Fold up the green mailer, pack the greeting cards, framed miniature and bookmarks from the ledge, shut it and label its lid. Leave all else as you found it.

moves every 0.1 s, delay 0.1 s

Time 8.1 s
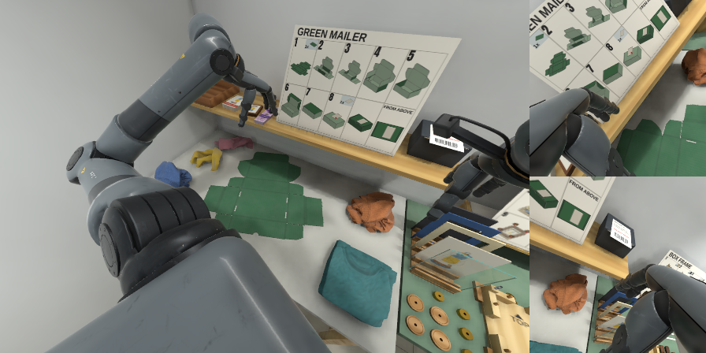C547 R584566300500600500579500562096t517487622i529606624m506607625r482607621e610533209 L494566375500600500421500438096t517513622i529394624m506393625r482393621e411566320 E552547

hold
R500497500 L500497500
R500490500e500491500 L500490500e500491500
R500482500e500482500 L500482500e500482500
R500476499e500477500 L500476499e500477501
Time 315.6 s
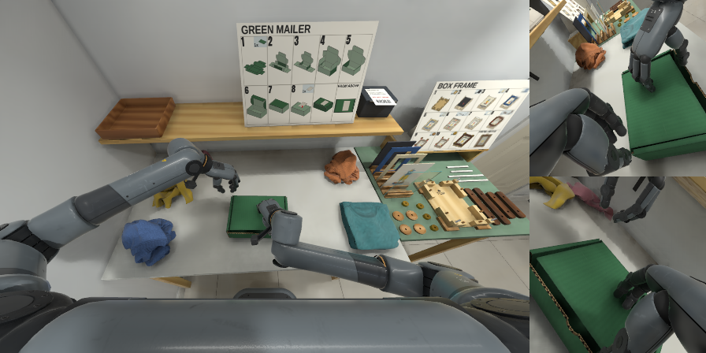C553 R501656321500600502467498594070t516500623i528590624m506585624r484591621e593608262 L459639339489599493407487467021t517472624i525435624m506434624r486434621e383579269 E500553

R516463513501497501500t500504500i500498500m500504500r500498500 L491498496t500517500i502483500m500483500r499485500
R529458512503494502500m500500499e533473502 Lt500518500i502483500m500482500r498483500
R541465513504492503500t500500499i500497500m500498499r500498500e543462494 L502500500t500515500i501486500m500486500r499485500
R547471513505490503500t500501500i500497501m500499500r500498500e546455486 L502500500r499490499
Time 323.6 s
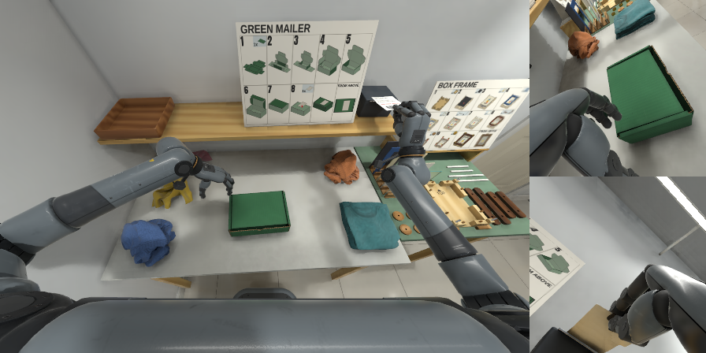C553 R608582379500501600500400501000t516542622i524551625m506553625r487549619e606601243 L455638337486598489408483466075t517499624i528408625m506408624r483408621e382577267 E500553

R500498473
R501499473
R500500474
R499501479
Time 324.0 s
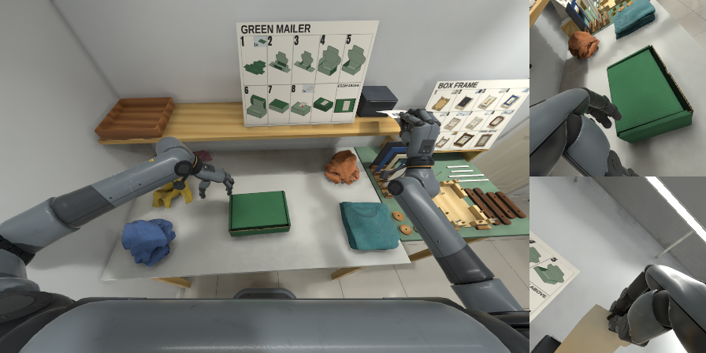C553 R608582368501501600500400501000t516542622i524551625m506553625r487549619e607601232 L454638337485598489408483466075t517499624i528408625m506408624r483408621e382577268 E500553

R500500489
hold
Rt507532483i498476488
hold
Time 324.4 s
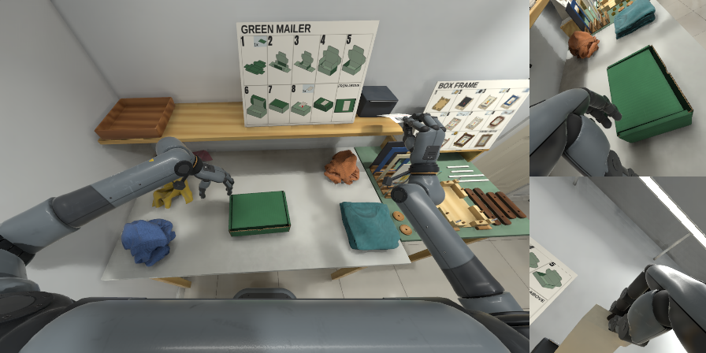C553 R608582365500501600500400501000t516542622i524551625m506553625r487549619e607600229 L454638337485598489408483466075t517499624i528408625m506408624r483408621e382577268 E500553

hold
hold
R501500499
hold
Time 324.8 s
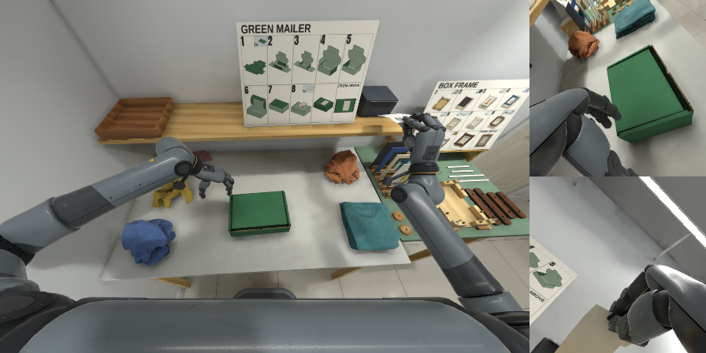C553 R608582365500501600500400501000t516542622i524551625m506553625r487549619e607600229 L454638337485598489408483466075t517499624i528408625m506408624r483408621e382577268 E500553

R501500499e504496499 L501500500
Re503497499
hold
R498501499
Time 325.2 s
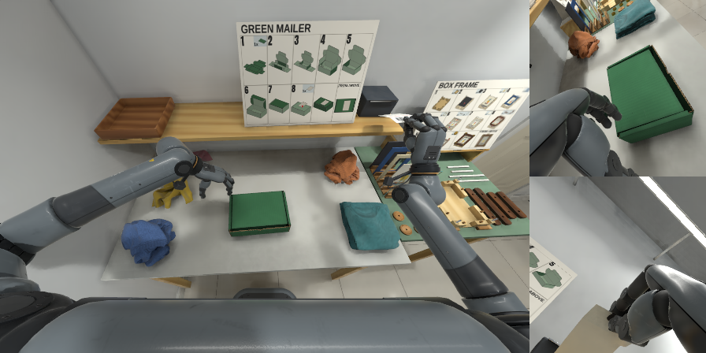C553 R608582365500501600500400501000t516542622i524551625m506553625r487549619e608599229 L455638337485598489408483466075t517499624i528408625m506408624r483408621e382577268 E500553

R480508493500501500500t508532483 L499500500
R461515485499503500500
R452518480499504500500
R450517479499504500500e471517479
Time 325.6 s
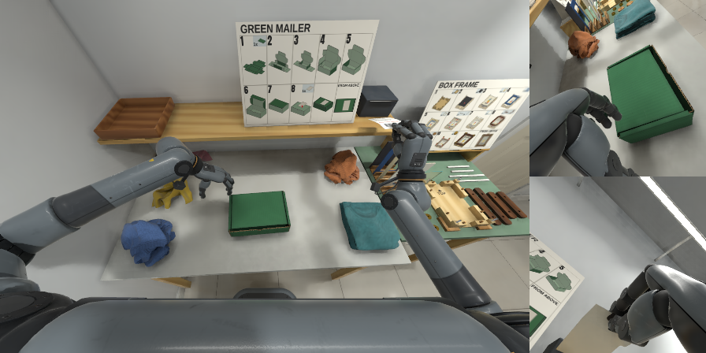C553 R595587360504502600500400502000t516542623i524551625m506553625r487549619e599606223 L454638337485598489408483466075t517499624i528408625m506408624r483408621e382577268 E500553

R451518480499503500500e473514481
R454519481499503500500e473512483
R454521481499503500500e473510484
R453520481499503500500e475508486
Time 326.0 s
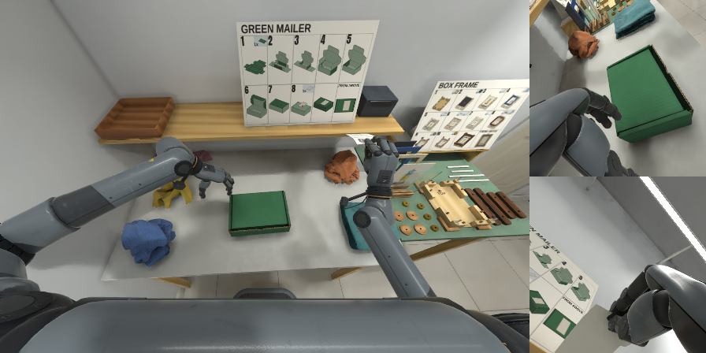C553 R575595351510503599500400503000t516542623i524551625m506553625r487549619e586612215 L454638337485598489408483466075t517499624i528408625m506408624r483408621e382577268 E500553

R451520481499503500500e476507488
R450520482499503500500e476506490
R452519483499502500500e478504492
R454521483498501500500e482503493
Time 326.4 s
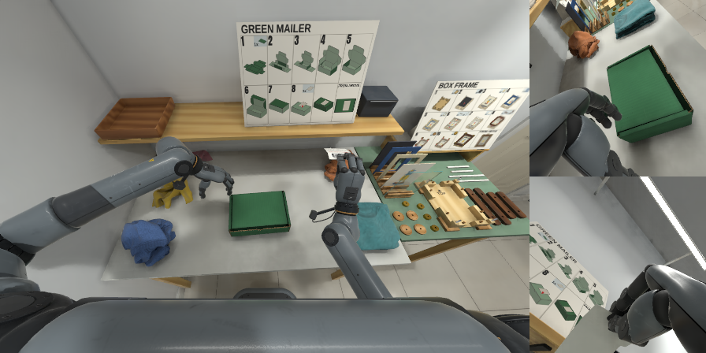C553 R554604343515505599501400505000t516542623i524551625m506553625r487549619e576615210 L454638337485598489408483466075t517499624i528408625m506408624r483408621e382577268 E500553

R455524483497499500500
R455526484497496500500
R455526485496494500500t509531483i498475487
R457525486496493500500
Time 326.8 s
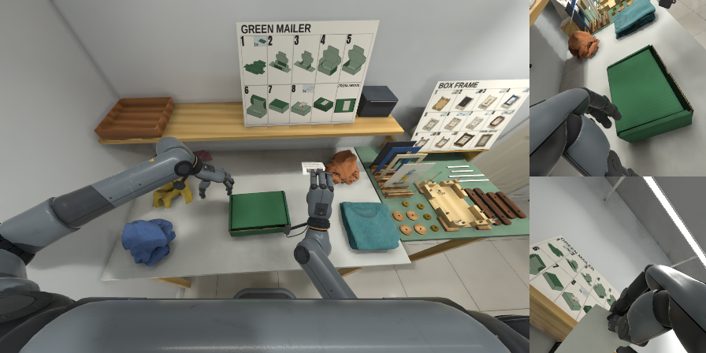C553 R534614336511510599500400510000t516542623i524551625m506553625r487549619e570615208 L454638337485598489408483466075t517499624i528408625m506408624r483408621e382577268 E500553

R457526486496492500500
R458527486496492500500
R458527485496493500500e494503506
R457527485496493500500e493504507
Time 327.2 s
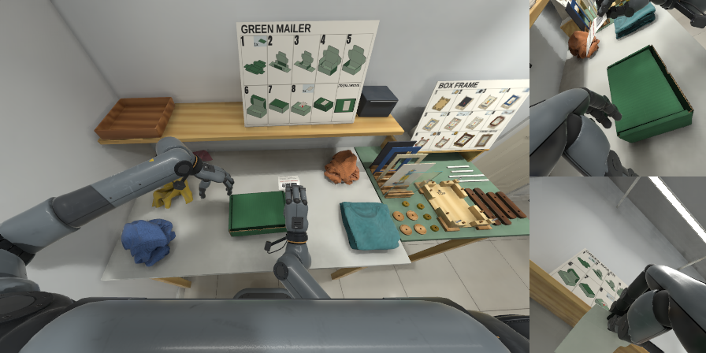C553 R516626330501515599499401515000t517541623i524551625m506553625r487549619e567616210 L454638337485598489408483466075t517499624i528408625m506408624r483408621e382577268 E500553

R456528485495493500500e490505507
R458527486495493500500e488505507
R472517491497495500500
R490507496
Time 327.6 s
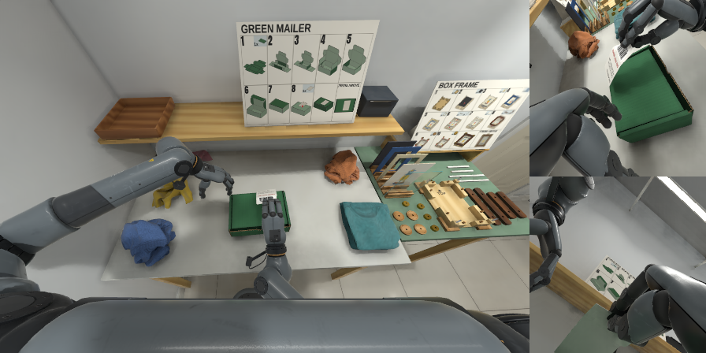C553 R499636324492521597498402521000t517541623i524551625m506553625r487549618e563618212 L455638337486598489408483466075t517499624i528408625m506408624r483408621e382577268 E500553

hold
hold
hold
hold
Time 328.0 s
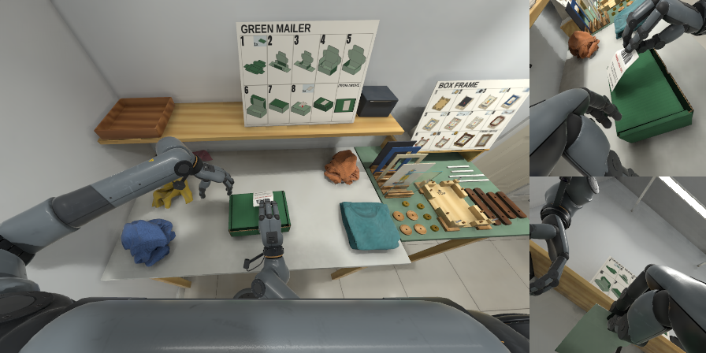C553 R499637324492521597497402521000t517541623i524551625m506553625r487549618e562618212 L454638337485598489408483466075t517499624i528408625m506408624r483408621e382577268 E500553

R499509502499500500500
R498518503498500500500
R499519501498500500500
R500516497498500500500
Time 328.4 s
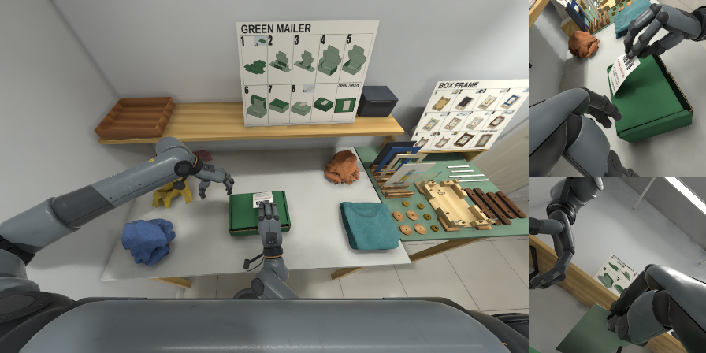C553 R498643324492523597497403523000t517541623i524551625m506553625r487549618e562619214 L454638337485598489408483466075t517499624i528408625m506408624r483408621e382577268 E500553

R501516491497500500500
R502517487 L503500499
R502516488t508531484 L518503496500498500500
R501513491499500500500 L535506493500497500500
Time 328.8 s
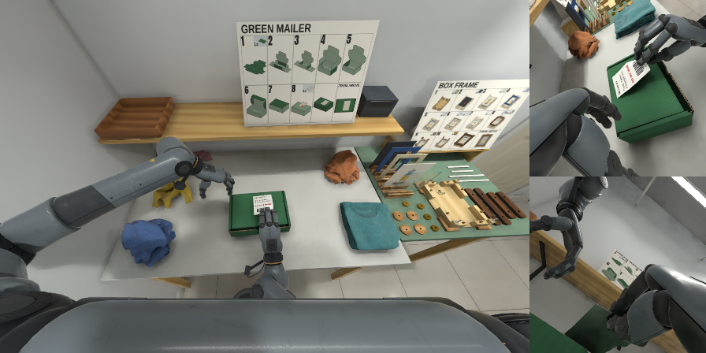C553 R499649320492526596497403526000t517541623i524551625m506553625r487549618e562619214 L458639336486598489408483465075t517499624i528408625m506408624r483408621e384579269 E500553

R502512492 L543507493500496500500
R502510493500500500500t506524489i498480491m500491495 L543509494500496500500
R501502497t502508497i499493497m500497498 L541512495500497500500
R499493502t500499500i500501500m500501500r500501500 L539514496501497500500
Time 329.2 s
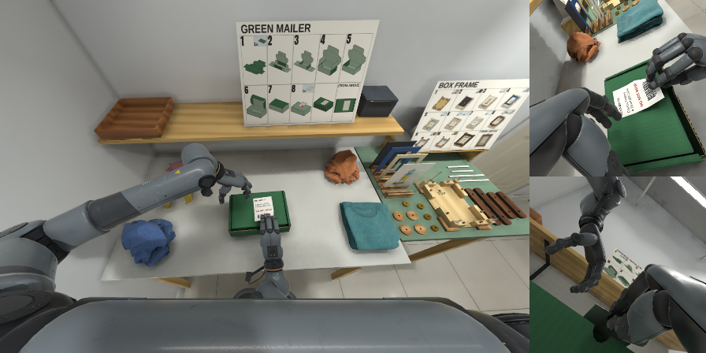C553 R499653317492526596497403526000t517541623i524551625m506553625r487549618e562619213 L475643334486598488410482460075t517499624i528408625m506408624r483408621e391587274 E500553

R499489504t500499500i500502500r500502500 L537520497
R500489504t500498500i500502500m500502500r500503500 L532524498
Rt500498500i500502500m500503500r500503500 L520520499
R500498500t500494500i501507500m500506500r499506501 L507514499
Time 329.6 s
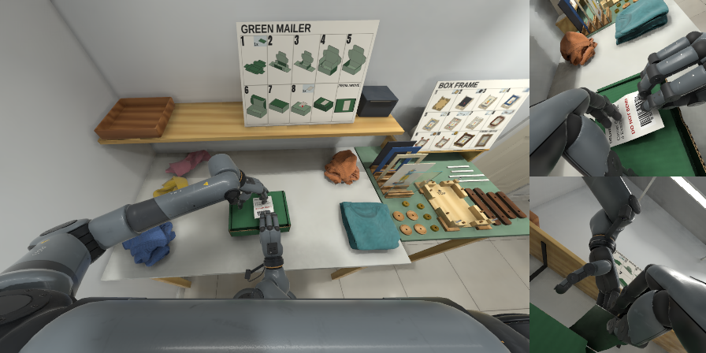C553 R499649319492526596497404526000t517539623i524554625m506556625r487551618e562618212 L488651333486598488411482459075t517499624i528408625m506408624r483408621e401595278 E500553

Rt500487500i501514500m500510499r499513502 L499511499
Rt501480500i502516500m500513500r498518502 L498510499
Rt501474500i502517500m500514500r498520501 L498508499
Rt502477498m500512500 L498507499
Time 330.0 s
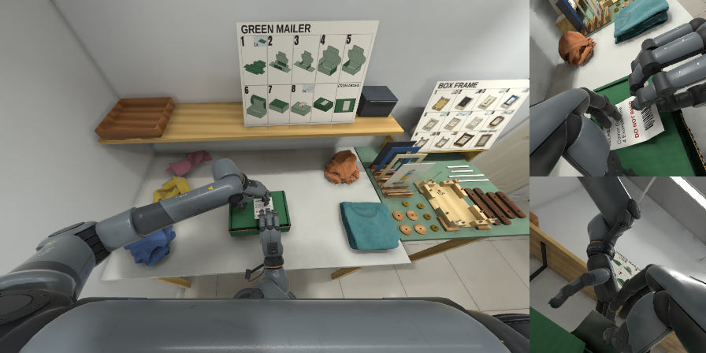C553 R499649319492526596497403526035t516519623i526571625m506570625r485570621e562618213 L489654333487599489411484458074t517499624i528408625m506409624r483408621e401596277 E500553

Rt502484498
Lm500498502
R500505497t502493499 Lm500497502
R501505495t502494499
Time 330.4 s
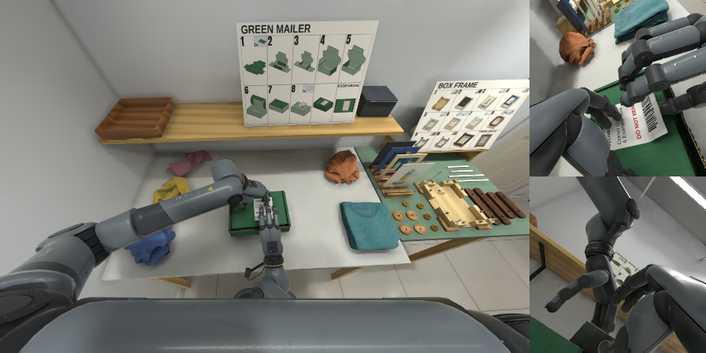C553 R499648319492526596497403526049t517511622i526577625m506577624r485577621e562618212 L489654333488599490410485458074t517499624i528408625m506410624r483408621e401596277 E500553

R500505493t502495499 Lm500496502
R500505490t501495500
R500505488 L497506499498499502500m500494502
R500504487t500494500
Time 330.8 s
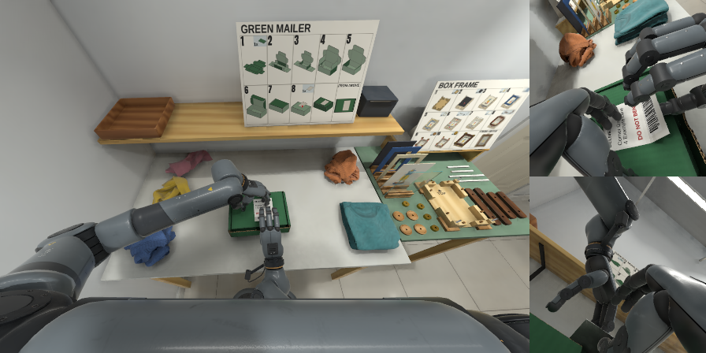C553 R499648317492525596497403525047t518514623i526577625m506577624r485577621e562618211 L489654333488599490410485458073t517499624i528408625m506411624r483408621e401596277 E500553

R500503488 Lm500492502
R501503488t499494499 Lm500491501
hold
Rt498495499 Lm500490501
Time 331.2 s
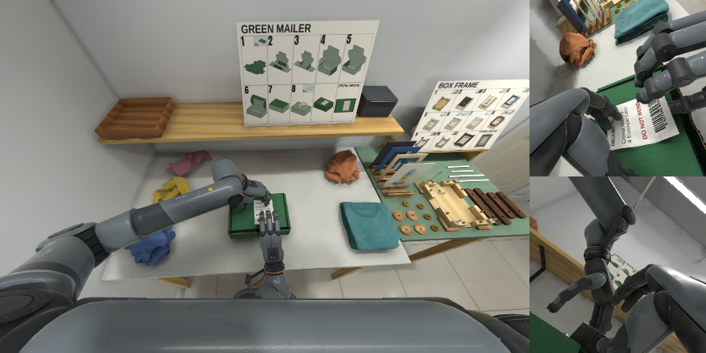C553 R500648314492525596498403525047t518513623i526577625m506577624r485577621e563617209 L489654333488599490410485458074t517499624i528408625m506410624r483408621e401596277 E500553

Rt498496499
Lm500491501
R503500496t498493499i500504499m500504500r500504500 Lm500491501
R515484495t498492500e516491486
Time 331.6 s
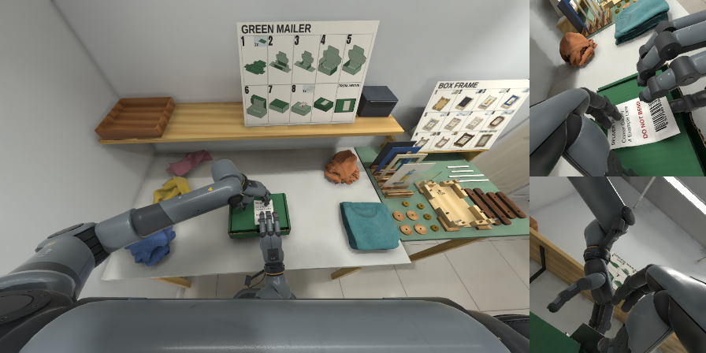C553 R500648314492526596498403525049t518512623i526577625m506578625r485578621e563617209 L489654333488599490410485458074t517499624i528408625m506409624r483408621e401596277 E500553

R529468495498500500500t497493500i500504500m500504500r500504500e526484475 Lm500490501
R540461501498501500500t498497500i500504500m500503500r500504500e528480473 L498507500
R546465510497501500500t498497499i501506500m500505500r500506500 L498507498m500495501
R546472519497502499500t499497500 L498508491m500496501
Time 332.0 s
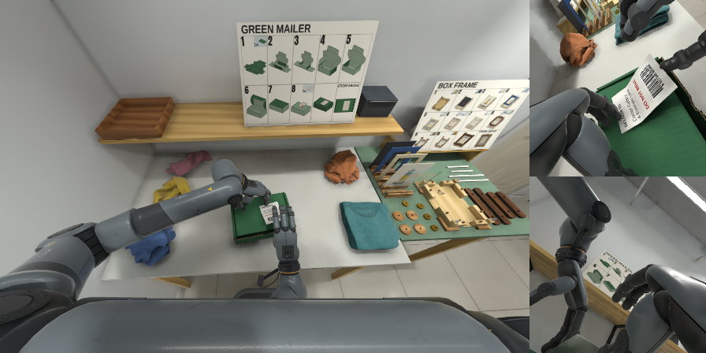C553 R515634315492529595498404529063t516503623i527583625m506583625r484584621e574610200 L489654333488599490411485458077t517499624i528408625m506404624r483408621e401596277 E500553

R545476523497503499500t500497500i500504500m500505500r500504500 L499508483
R545477524496504500500t500497500i500504500m500504500r500504500 L500508477m500498502
R546478524496504500500t501497500i500504500m500504500r500504500 L500509474m500501502
R545478525496504500500t501496500i500505500m500505500r500505500 L500509475m500503502
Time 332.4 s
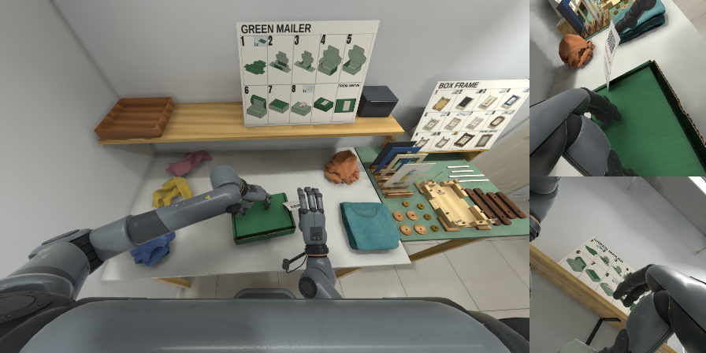C553 R535624324497534594498406534073t516500623i527589625m506589625r484589621e576606195 L490654326489599491411486457079t517499624i528408625m506400625r483408621e399597272 E500553

R540480524496504500500e489502497 L500509477m500505501
R524487516e491502499 L499509479m500506501
R508495506t501500501 L497506481m500507501
Rt501501501 L491489489m500507501
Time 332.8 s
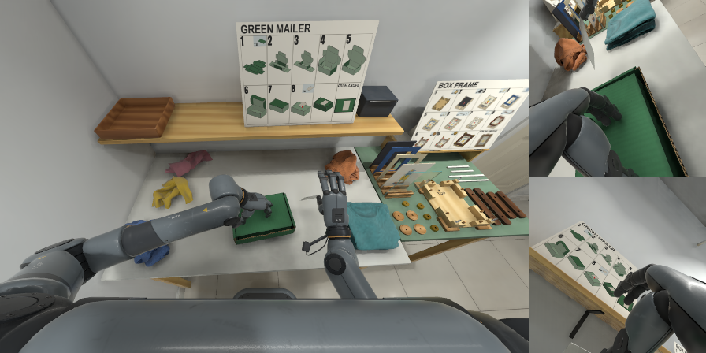C553 R546619331499538593499407538079t517497623i528592625m506592625r483592621e573606193 L490654318488599491411486457077t517499624i528408625m506403625r483408621e397598268 E500553

Rt501502501 L483470499497499502500m500507501
Rt500502500 L473462510500497500500m500503500
Rt500502500 L464469515501494500500m500500499
Rt500502500 L457477517502493499500m500498499
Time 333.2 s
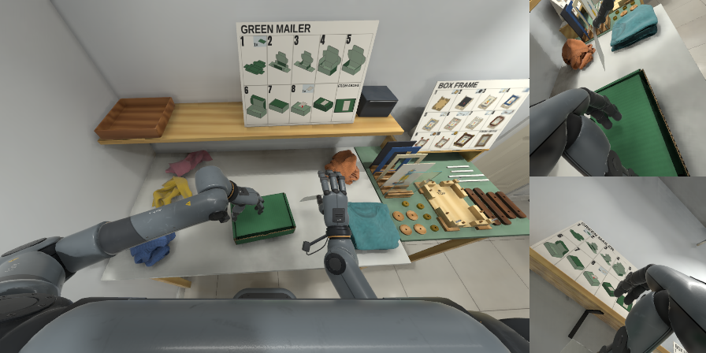C553 R546619331500538593500407538077t517499624i528592625m506592625r483592621e573606193 L479641321488599490413485453074t517499624i528408625m506409625r483408621e388589266 E500553

L454483518502492499500
L453486519502492499500m500499500
L453486519503492499500
Rt499500500 L453486518503491499500e481467482
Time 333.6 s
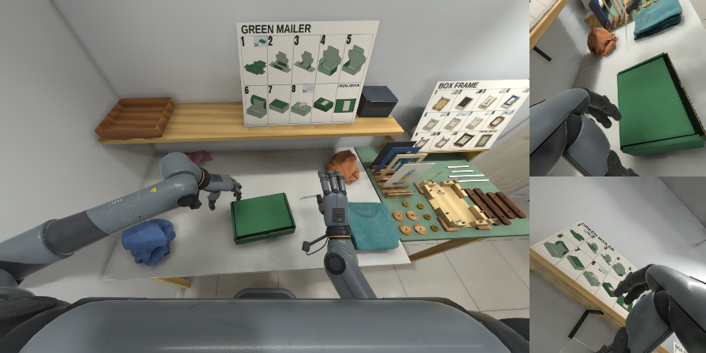C553 R546619331500538593500407538076t517500624i528592625m506592625r483592621e573606194 L459635329492599493419489442075t517499624i528408625m506408625r483408621e379577258 E500553

L456488516503492499500
R501500499 L473493510502495499500
L491497504500498500500
hold
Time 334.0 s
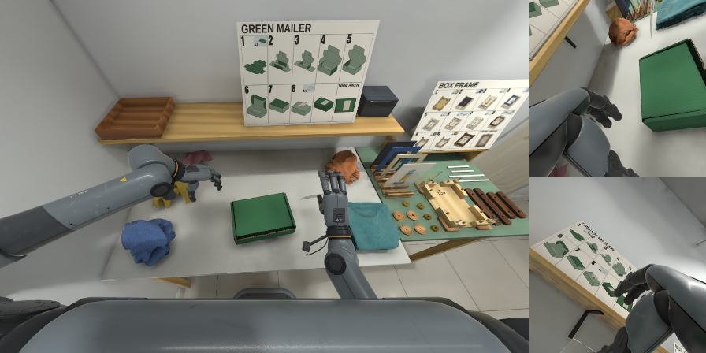C553 R546618331500538593499407538076t517500624i528592625m506592625r483592621e573606193 L447631334494600495424492436075t517499624i528408625m506408625r483408621e375568254 E500553

L501501500
hold
R499500500
R498500501 L499500499
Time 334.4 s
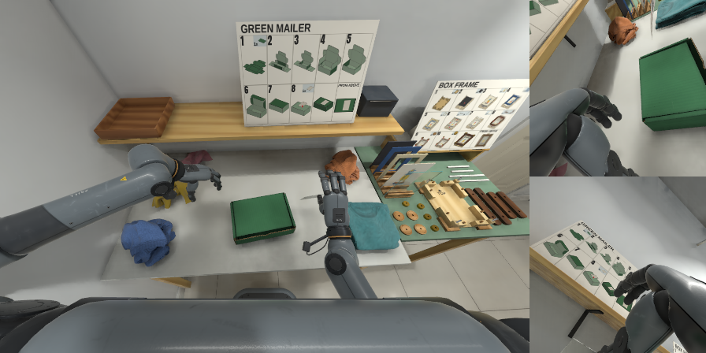C553 R546618331500538593500407538076t517500624i528592625m506592625r483592621e573606193 L447631334493600494424491436075t517499624i528408625m506408625r483408621e375569254 E500553

R498501501t500499500 L500500498
L500500499
R500500500
hold
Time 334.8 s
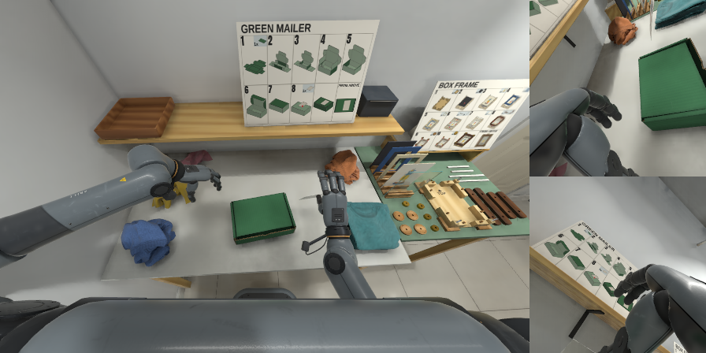C553 R545619331500538593499407538077t516499624i528592625m506592625r483592621e573606194 L447631333493600494424491436075t517499624i528408625m506408625r483408621e375568253 E500553

hold
hold
R489495500500498500500 L505501497499501500500
R478490501500496500500t501501499 L509502493499502501500
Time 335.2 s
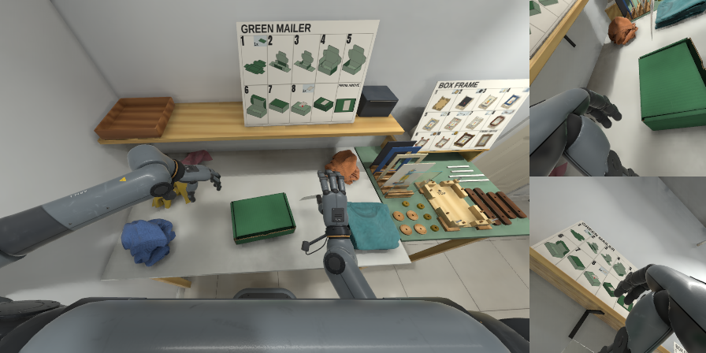C553 R543618331499538593499407538077t516499624i528592625m506592625r483592621e572607194 L448631333493600494423491436075t517499624i528408625m506408625r483408621e375569254 E500553

R472491501500496500500 L509503492499503501500
R470494500500496500500 L508504493498503501500
R470496499500496500500 L509505493498503500500
R471497499500496500500e493504504 L509504493498503500500
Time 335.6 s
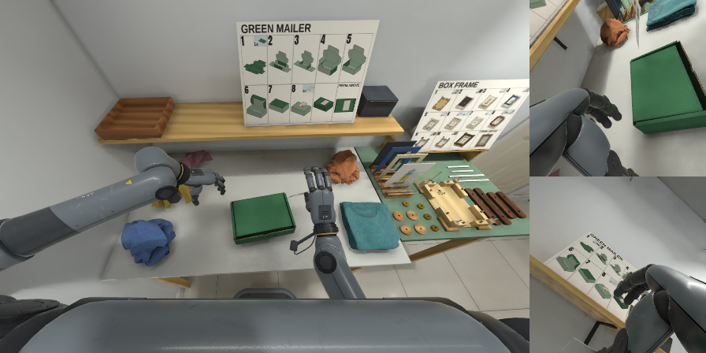C553 R531615331494538592497407538076t517500623i528592625m506592625r483592621e566609194 L452633330492599492421488440075t517499624i528408625m506408625r483408621e376571255 E500553

R471499499500496500500t500500501e495504505 L510504493498503501500
R471501499500496500500 L510504493498502501500
R471502499500496500500 L510504493498502501500
R471501499500496500500 L509504493498503501500
